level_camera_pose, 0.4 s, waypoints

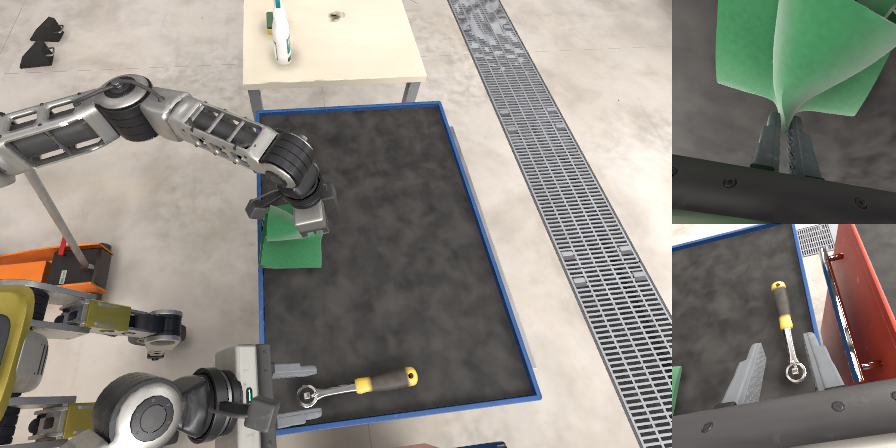R -16 517 21, 71 69 11, 15 0 -99, 40. L -1 607 317, 24 97 3, -13 0 99, 9. Camera 648, 4 89 46, 100 -4 0
R496629255571569511515500401040 L500652329524597503487500599009

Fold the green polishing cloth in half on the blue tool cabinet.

L503658330524597503487500599053
